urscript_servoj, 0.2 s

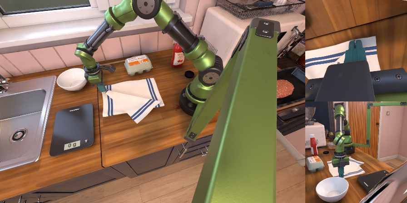R joints -15 45 7 85 -23 60 -32, 466 165 25, 0 -1 -100, 65 -76 0, 2. Camera 15 436 537, 28 -51 -81, -88 -47 0
servoj([-0.2555, 0.7828, 0.1309, 1.4769, -0.4077, 1.0469, -0.5634])
rq_move(250)

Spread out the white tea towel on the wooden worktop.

servoj([-0.2505, 0.7943, 0.1313, 1.4623, -0.4073, 1.0505, -0.5711])
rq_move(206)
